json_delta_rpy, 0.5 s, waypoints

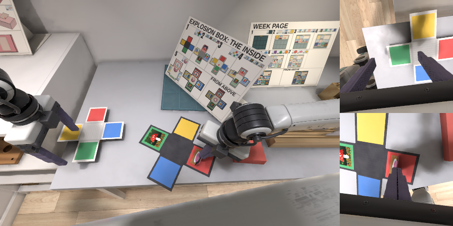R 310 -163 54, 13 17 -98, -59 -78 -21, 0. L 398 278 116, 0 0 -100, 99 -11 0, 108. Base. Head -10 54. Camera 142 -13 565, 58 -10 -81, -17 -98 0

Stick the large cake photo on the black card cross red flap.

{"right": {"position": {"x": -4.5, "y": -6.3, "z": -12.1}, "rotation": {"roll": -0.1, "pitch": 0.1, "yaw": 0.0}}, "left": {"position": {"x": -0.2, "y": 0.0, "z": 0.2}}, "head": {"pan": 0.0, "tilt": -0.1}}
